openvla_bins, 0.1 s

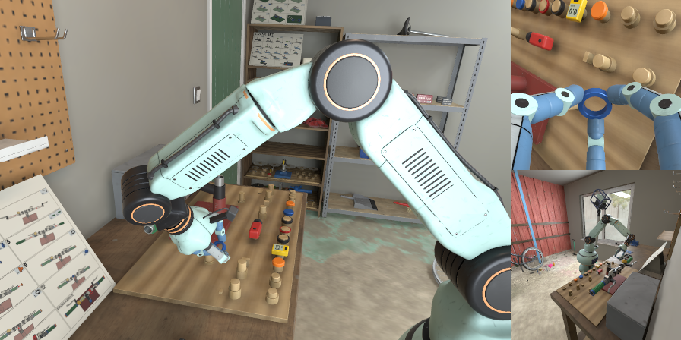R -83 171 715, 37 52 77, -32 85 -42, 26, tips 0 -21 146, 18 10 145, -18 10 146. Base. Camera 1410, 5 -94 -34

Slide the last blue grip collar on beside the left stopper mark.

107 125 123 157 124 129 20 128 128 128 128 128 128 128 128 128 128 128 128
